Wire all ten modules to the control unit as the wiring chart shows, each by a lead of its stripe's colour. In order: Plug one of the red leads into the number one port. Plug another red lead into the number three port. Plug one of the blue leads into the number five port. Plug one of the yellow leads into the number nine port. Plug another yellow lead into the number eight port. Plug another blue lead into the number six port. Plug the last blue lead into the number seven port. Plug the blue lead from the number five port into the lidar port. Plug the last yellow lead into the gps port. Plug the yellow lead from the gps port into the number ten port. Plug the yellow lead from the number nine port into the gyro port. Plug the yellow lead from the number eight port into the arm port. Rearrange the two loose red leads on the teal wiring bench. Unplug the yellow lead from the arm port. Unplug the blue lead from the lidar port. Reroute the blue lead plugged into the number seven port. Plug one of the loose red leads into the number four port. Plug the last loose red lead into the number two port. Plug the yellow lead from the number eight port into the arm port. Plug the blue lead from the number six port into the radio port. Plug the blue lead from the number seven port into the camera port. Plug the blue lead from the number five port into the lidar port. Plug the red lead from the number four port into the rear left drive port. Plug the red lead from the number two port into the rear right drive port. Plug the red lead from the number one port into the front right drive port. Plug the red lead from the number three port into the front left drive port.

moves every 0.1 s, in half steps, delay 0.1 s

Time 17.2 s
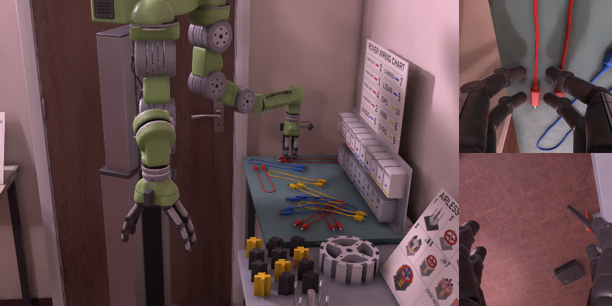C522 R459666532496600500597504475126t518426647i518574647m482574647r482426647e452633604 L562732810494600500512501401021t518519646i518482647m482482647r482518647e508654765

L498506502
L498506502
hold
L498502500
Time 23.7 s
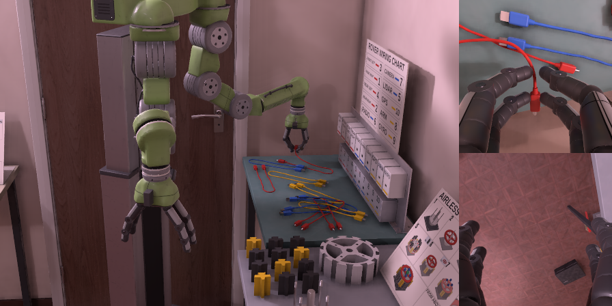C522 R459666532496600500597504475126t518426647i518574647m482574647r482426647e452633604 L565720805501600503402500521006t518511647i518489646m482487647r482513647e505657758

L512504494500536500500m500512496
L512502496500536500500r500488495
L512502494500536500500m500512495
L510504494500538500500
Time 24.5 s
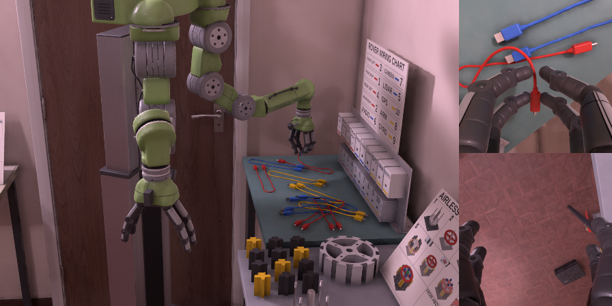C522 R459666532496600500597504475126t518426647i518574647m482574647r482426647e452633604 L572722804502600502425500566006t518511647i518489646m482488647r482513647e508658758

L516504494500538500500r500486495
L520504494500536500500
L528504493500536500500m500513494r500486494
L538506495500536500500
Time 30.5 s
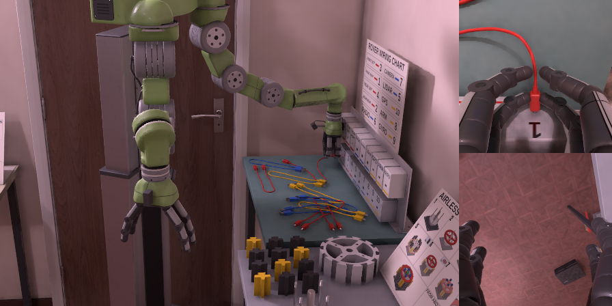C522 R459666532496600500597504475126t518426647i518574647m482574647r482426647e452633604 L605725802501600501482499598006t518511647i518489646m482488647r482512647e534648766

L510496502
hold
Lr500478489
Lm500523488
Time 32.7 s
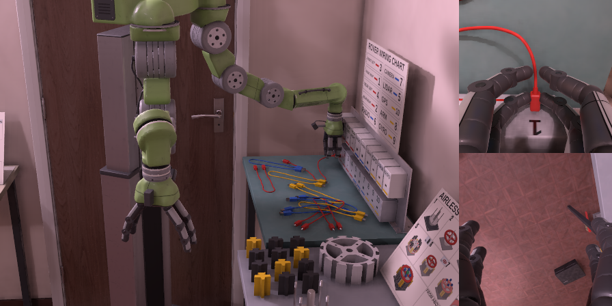C522 R460666532496600500597504475126t518426647i518574647m482574647r482426647e452633604 L605725802502600501481499598006t518511647i518489646m482488647r482512647e534648765

hold
L496498500
hold
hold
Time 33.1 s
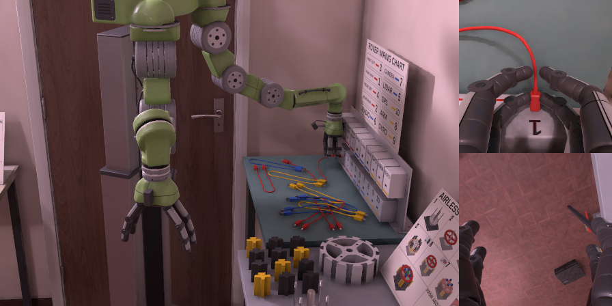C522 R460666532496600500597504475126t518426647i518574647m482574647r482426647e452633604 L605725802502600501481499598006t518511647i518489646m482488647r482512647e534648765

hold
Lt500503500i500497500m500522488r500478488
Lt500507499i500492500m500517489r500483489
Lt500507500m500515490r500485490
Lm500514490r500486490
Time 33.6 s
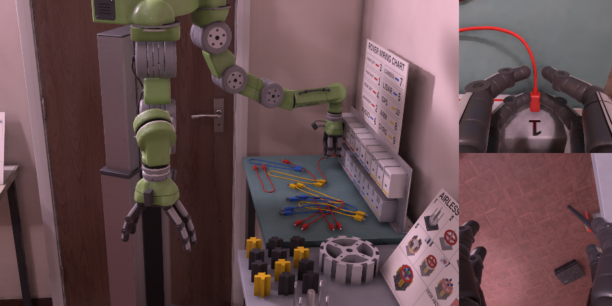C522 R460666532496600500597504475126t518426647i518574647m482574647r482426647e452633604 L605725802502600501481499598018t518517646i518483646m482488645r482512645e534648765

Lm500513491r500487492
Lm500512493r500488493
L496496500m500511495r500489495
Lm500510496r500490496
Lm500509497r500491497
L496494500m500508497r500492497
Lm500507498r500493498
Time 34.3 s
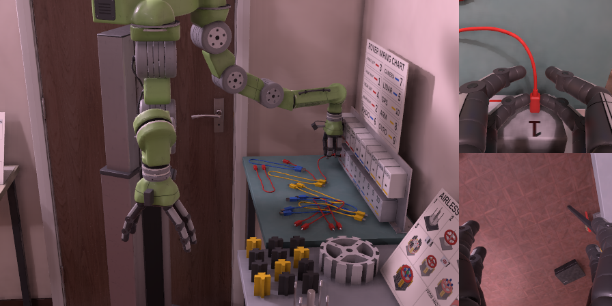C522 R460666532496600500597504475126t518426647i518574647m482574647r482426647e452633604 L605725802502600501481499598021t518519647i518481646m482487644r482513644e534648765

L494490500m500506498r500494498
L492486500m500505499r500495499
L488480500m500504499r500496499
L482472500m500503499r500497499
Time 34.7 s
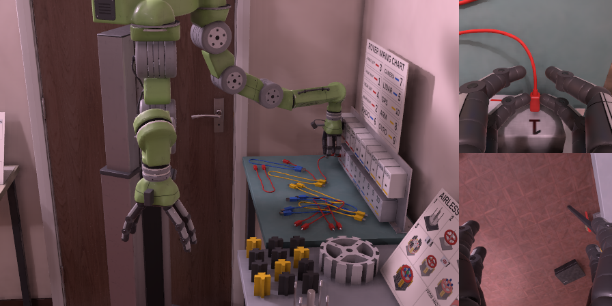C522 R460666532496600500597504475126t518426647i518574647m482574647r482426647e452633604 L604723802502600501482499598021t518519647i518481646m482487645r482513645e533648765

L466460499m500500501r500501501
L450450495500498500500m500493502r500507502
L436450491500488500500m500492503r500508503
L428458489498476502500
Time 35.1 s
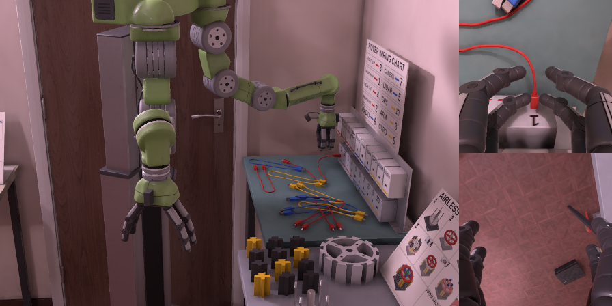C522 R460666532496600500597504475126t518426647i518574647m482574647r482426647e452633604 L597714801503600502480499598021t518519647i518481646m482486645r482514645e526650763

L434478489498468502500
L444494489498464502500
L450504489498464502500
L454506491498464502500
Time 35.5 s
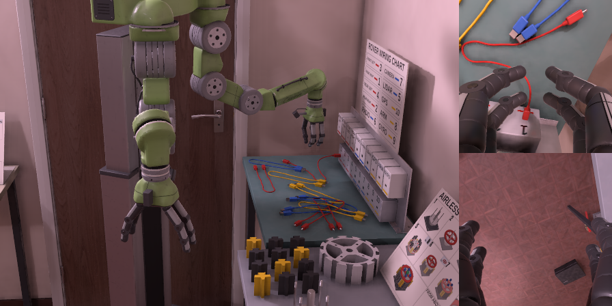C522 R459666532496600500597504475126t518426647i518574647m482574647r482426647e452633604 L582710798503600502458499591021t518519647i518481646m482482647r482518647e515653759

L456506491500462500500
L456504489500462500500
L454506489498464500500
L452506489498464500500
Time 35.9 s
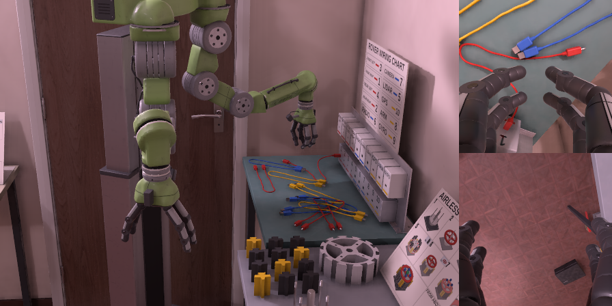C522 R459666532496600500597504475126t518426647i518574647m482574647r482426647e452633604 L571712796502600503432500574021t518519647i518481646m482482647r482518647e504655754

L454506489500464502500
L454506489500462502500
L456506491500464500500
L454506491498464500500
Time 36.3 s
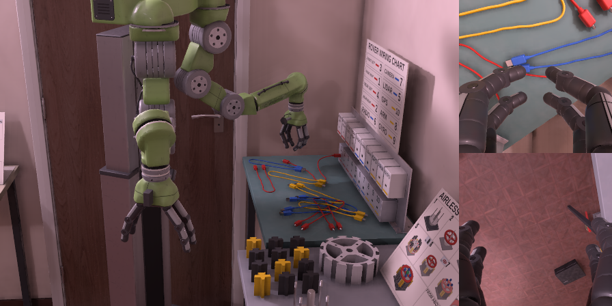C522 R459666532496600500597504475126t518426647i518574647m482574647r482426647e452633604 L560713792502600503415500553021t518519647i518481646m482482647r482518647e496655750

L454506491498464500500
L454506491500462500500
L454504491500462500500
L454506489500464500500
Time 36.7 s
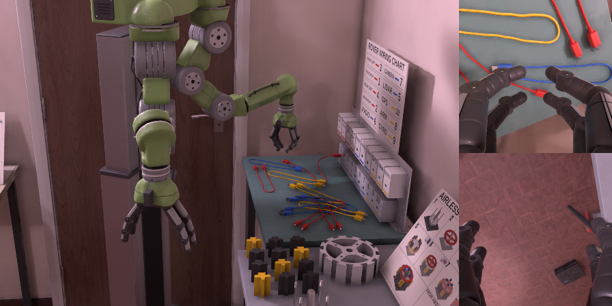C522 R459666532496600500597504475126t518426647i518574647m482574647r482426647e452633604 L549714789501600503404500527021t518519647i518481646m482482647r482518647e487655745

L454506489500464500500
L454506489500464500500
L456506491498464500500
L456510491498464500500
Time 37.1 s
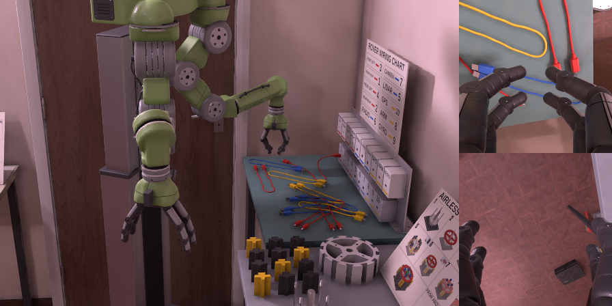C522 R459666532496600500597504475126t518426647i518574647m482574647r482426647e452633604 L540715786501600504400501504021t518519647i518481646m482482647r482518647e481654741

L456522491500466500500
L460534493500470502500
L474540496500482502500
L490538500500492500500
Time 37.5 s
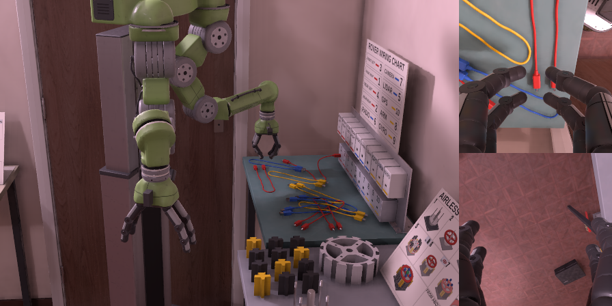C522 R459667532496600500597504475126t518426647i518574647m482574647r482426647e452633604 L531721783499600503402500480021t518519647i518481646m482482647r482518647e474654735

L498532502
L500526504
L500520502
L498516502
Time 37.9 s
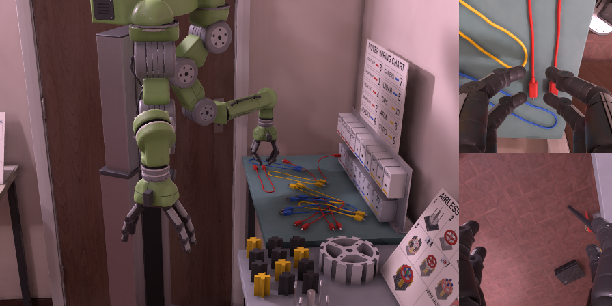C522 R459666532496600500597504475126t518426647i518574647m482574647r482426647e452633604 L531727783500600503402500479021t518519647i518481646m482482647r482518647e473656735

L498510502
hold
L500502502
hold
hold
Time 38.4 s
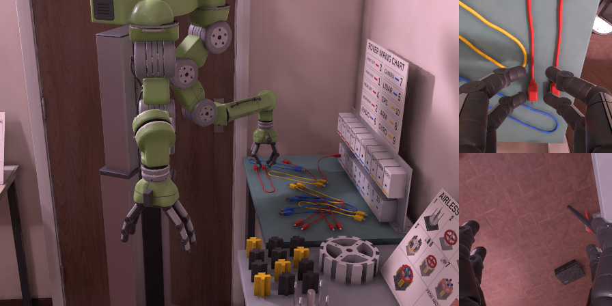C522 R459667532496600500597504475126t518426647i518574647m482574647r482426647e452633604 L531729783500600503402500479021t518519647i518481646m482482647r482518647e474656735

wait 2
L500502502
L500506502500498500500
L502508502
L502512502500498500500
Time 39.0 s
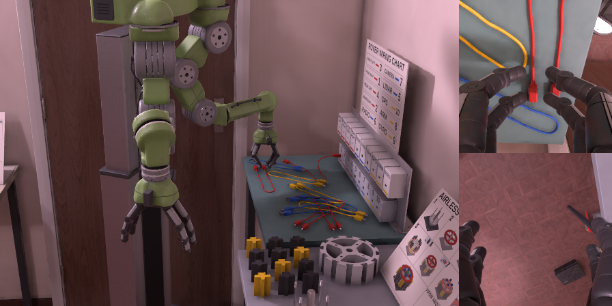C522 R459667532496600500597504475126t518426647i518574647m482574647r482426647e452633604 L531729783500600504402500478021t518519647i518481646m482482647r482518647e474656735

L502514502500496500500
L502514502
L502512502
L500512502
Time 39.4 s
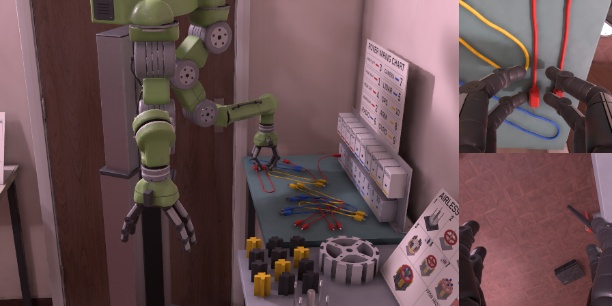C522 R459666532496600500597504475126t518426647i518574647m482574647r482426647e452633604 L531732783499600504403500477021t518519647i518481646m482482647r482518647e474657736

L498510502
L498508502
L498506502r500501500
L498506502
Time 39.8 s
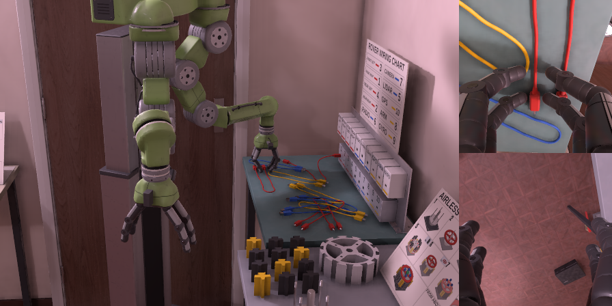C522 R459667532496600500597504475126t518426647i518574647m482574647r482426647e452633604 L532734783499600504403500477021t518519647i518481646m482482647r482517646e474658736

Lr500503500
hold
hold
hold
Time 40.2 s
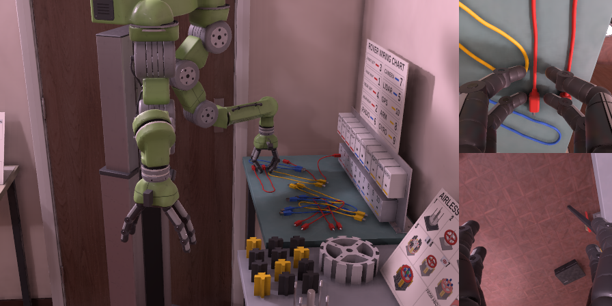C522 R459667532496600500597504475126t518426647i518574647m482574647r482426647e452633604 L531734783499600504403500477021t518519647i518481646m482482647r482519646e474658736

Lr500500501
hold
Lt500495500i500504500m500505500r500496500
Lr500494500
Lt500494500m500506500
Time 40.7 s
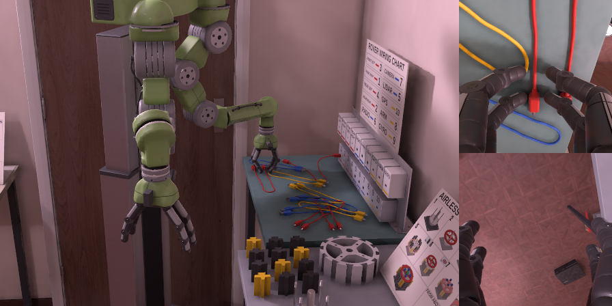C522 R459667532496600500597504475126t518426647i518574647m482574647r482426647e452633604 L531734783499600504403500477018t518517647i518482646m482483647r482518647e474658736

Lt500496500i500505500r500495500
hold
Lt500491496i500513495m500515494r500485494
Lt500481491i500526487m500529485r500471485
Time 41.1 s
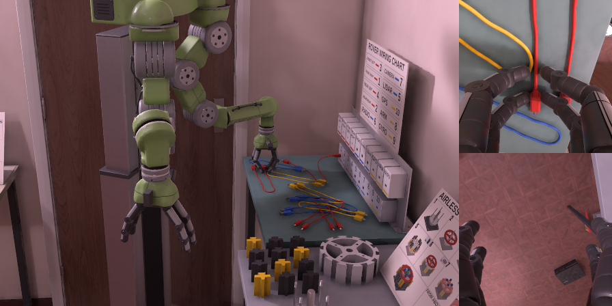C522 R459667532496600500597504475126t518426647i518574647m482574647r482426647e452633604 L531734783499600504403500477009t518511647i518487647m482487647r482514647e474658736

Lt500501501i500500501m500502500r500498500
Lt500507503m500501500r500498500
Lt500509503i500493504
Lt500505501i500496501
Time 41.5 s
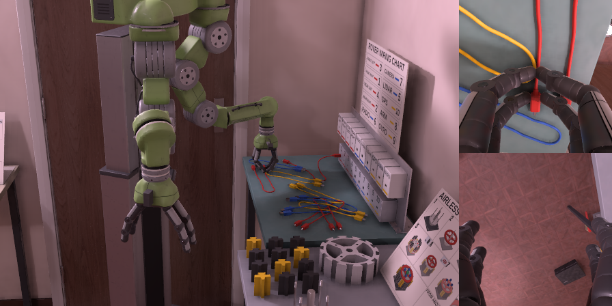C522 R459667532496600500597504475126t518426647i518574647m482574647r482426647e452633604 L531734783499600504403500477003t518510646i518490646m482487647r482514647e474658736

Lt500501500i500499500m500503499r500496499
Lt500499500
L500500502r500495499
L500496502t500499500m500504498r500495498
L500488504
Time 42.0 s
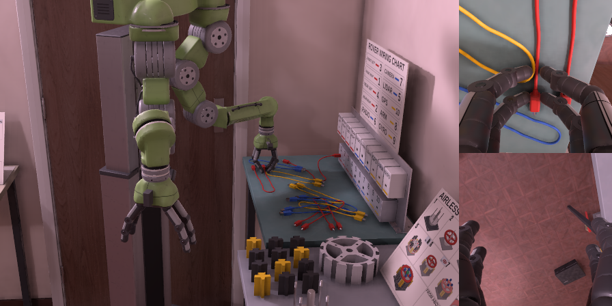C522 R459667532496600500597504475126t518426647i518574647m482574647r482426647e452633604 L531734783499600504403500477007t518512647i518488647m482487647r482513648e474658736

L500482504m500505498r500494498
L500478502m500506498r500494498
L500478502
L500480502
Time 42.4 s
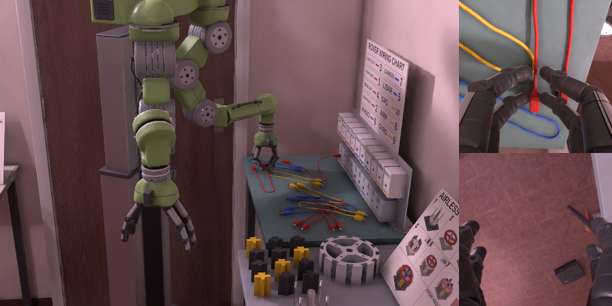C522 R459666532496600500597504475126t518426647i518574647m482574647r482426647e452633604 L532731783500600504403500477007t518512647i518488647m482486647r482513647e474657736

L498484502m500507498r500493498
L498490502
L500494504m500508498r500493497
Lm500508497
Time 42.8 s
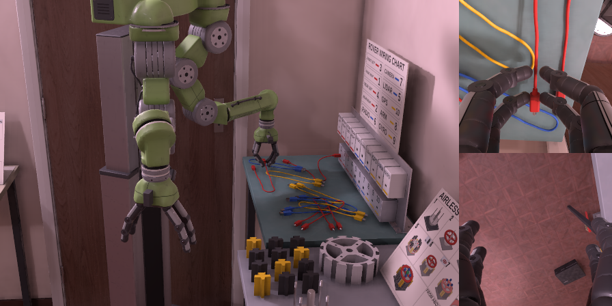C522 R459667532496600500597504475126t518426647i518574647m482574647r482426647e452633604 L531727783500600504403500477007t518512647i518488647m482487647r482513647e474656736

hold
Lm500509497r500492497
Lm500509497
hold
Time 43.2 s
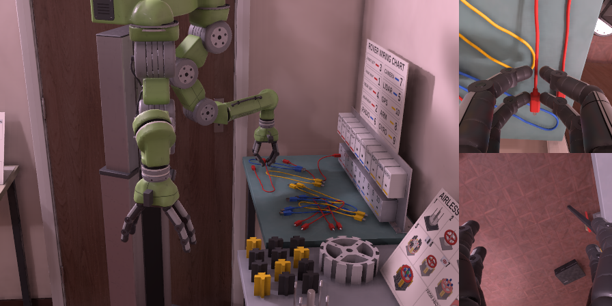C522 R459666532496600500597504475126t518426647i518574647m482574647r482426647e452633604 L532727783499600504403500477007t518512647i518488647m482487647r482513647e474656736

Lr500491497
L500500500500502500500
L502498500500504500500m500510496
L504496500500508500500r500490496
L506494500498514500500
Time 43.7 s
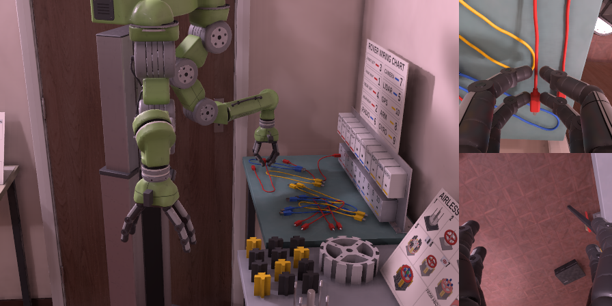C522 R459667532496600500597504475126t518426647i518574647m482574647r482426647e452633604 L532727783500600504402500480007t518512647i518488647m482487647r482513647e474656736

L510492500498520500500m500510496
L514490500500524500500r500489496
L518488498500530500500m500511496
L518486498500534500500
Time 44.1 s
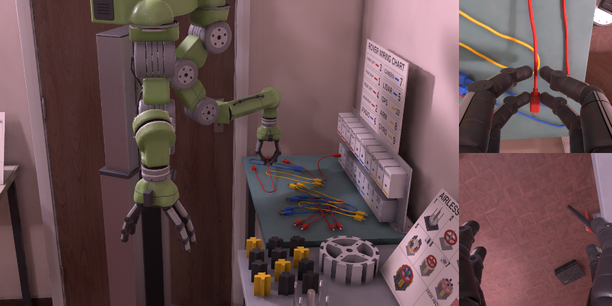C522 R459666532496600500597504475126t518426647i518574647m482574647r482426647e452633604 L535725783500600504400500497007t518512647i518488647m482487647r482513647e476656737

L518486498500536500500
L522484496500536500500m500512495r500488495
L524484496498538500500
L526486496498538498500
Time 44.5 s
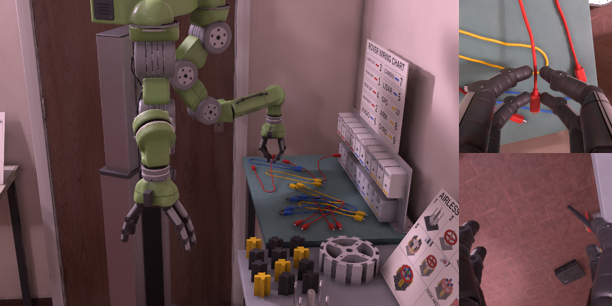C522 R459667532496600500597504475126t518426647i518574647m482574647r482426647e452633604 L541721783501600503403500524007t518512647i518488647m482487647r482513647e478656739

L530488495500536498500
L534492493500536500500r500487495
L538494493500538500500
L542494491500538500500m500513495
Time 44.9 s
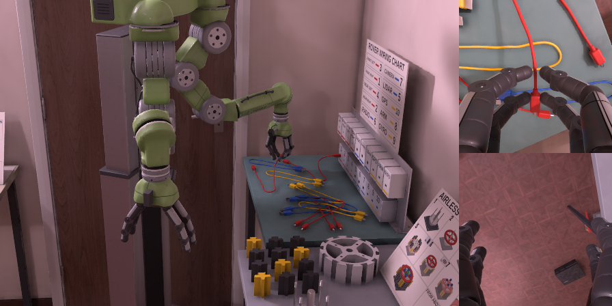C522 R459667532496600500597504475126t518426647i518574647m482574647r482426647e452633604 L549720782502600503413500550007t518512647i518488647m482487647r482513647e483656742

L548498489500538498500
L550500489500536498500r500486495
L550500489500536498500
L552498489500538498500m500514494r500486494
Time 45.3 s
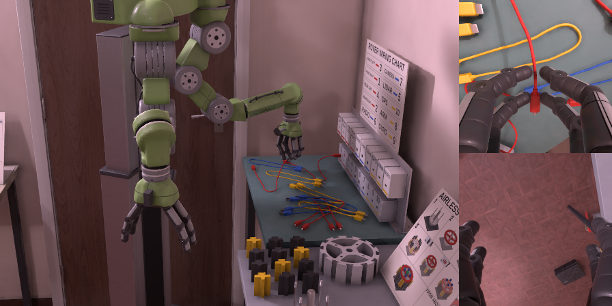C522 R459666532496600500597504475126t518426647i518574647m482574647r482426647e452633604 L559719780503600503428500569007t518512647i518488647m482487647r482513647e488657745

L552500489500538498500
L550500489500536498500r500486494
L550500489500536498500
L552500489500538498500
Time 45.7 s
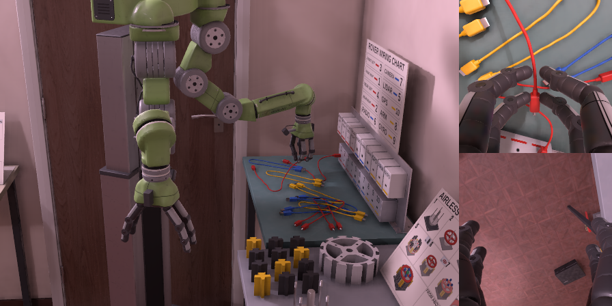C522 R459666532496600500597504475126t518426647i518574647m482574647r482426647e452633604 L572720777504600502449501586007t518512647i518488647m482487647r482512647e497657747

L556502489500538498500m500515494r500485494
L560504491500536498500
L562508495500528498500
L558512499500518498500m500515493
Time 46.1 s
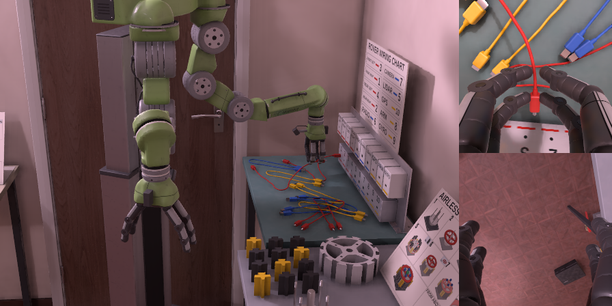C522 R459666532496600500597504475126t518426647i518574647m482574647r482426647e452633604 L587721775505600501476501597007t518512647i518488647m482487647r482512647e510656750

L546514501500510498500m500516493r500485493
L536512503
L526510504
L518506504500500498500r500484493
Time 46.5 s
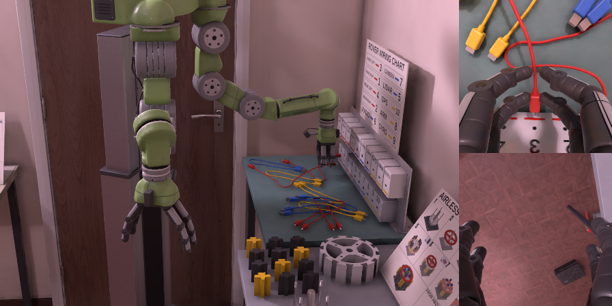C522 R460666532496600500597504475126t518426647i518574647m482574647r482426647e452633604 L596724775505600500481501598007t518512647i518488647m482488647r482512647e518655751

L512504502m500516493
L510504502
L508502502m500517493
L504502502
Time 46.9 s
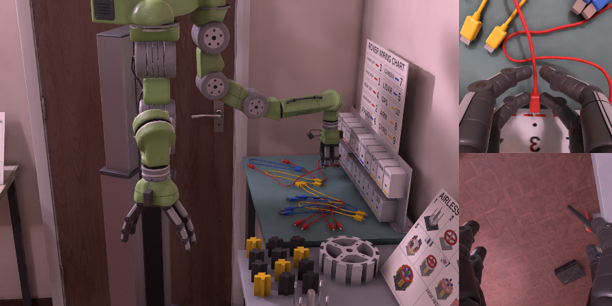C522 R459666532496600500597504475126t518426647i518574647m482574647r482426647e452633604 L599725775506600500481501598007t518512647i518488647m482488647r482512647e521654752

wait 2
Lm500517492r500483493
hold
Lm500518492
L500498502r500483492
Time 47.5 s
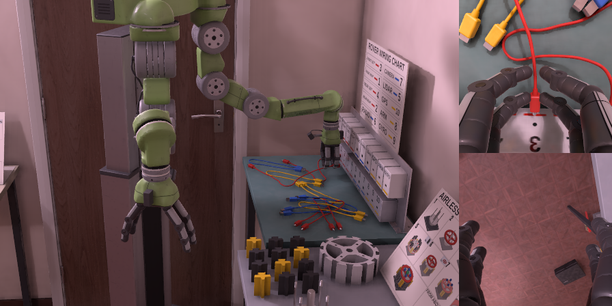C522 R459666532496600500597504475126t518426647i518574647m482574647r482426647e452633604 L599725775506600500481501598007t518512647i518488647m482488647r482512647e521654752

L502498502
L504500502
L508500502m500518492r500482492
L510498504
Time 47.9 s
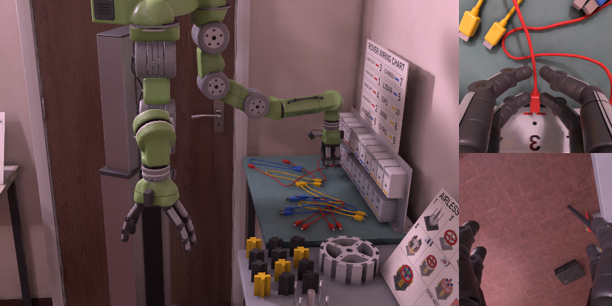C522 R459666532496600500597504475126t518426647i518574647m482574647r482426647e452633604 L600725775506600500481501598007t518512647i518488647m482488647r482512647e522654752

L512498504
L512498504m500519492
L510500502
L506498502
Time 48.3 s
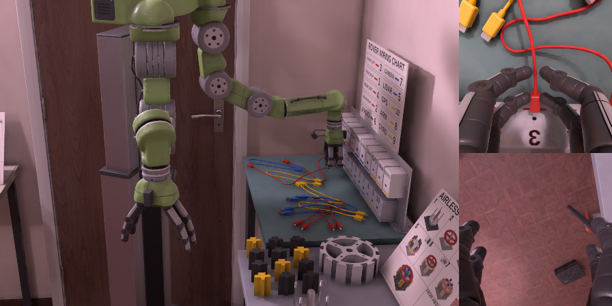C522 R459666532496600500597504475126t518426647i518574647m482574647r482426647e452633604 L603725775506600500481501598007t518512647i518488647m482488647r482512647e525653753

L504498502
L504500502r500481492
L504500502
L504498502m500520491
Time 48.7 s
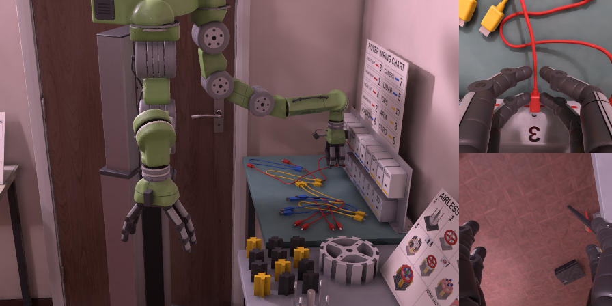C522 R459666532496600500597504475126t518426647i518574647m482574647r482426647e452633604 L604725776506600500481501598007t518512647i518488647m482488647r482512647e526652753

L506498502r500481491
L506498502
L508498502
L508498502
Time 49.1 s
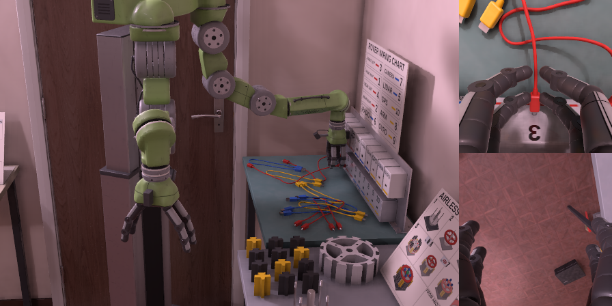C522 R459666532496600500597504475126t518426647i518574647m482574647r482426647e452633604 L605725776506600500481501598007t518512647i518488647m482488647r482512647e527651753

L510498502r500480491
L510498502
L512498504m500521491
L512496504
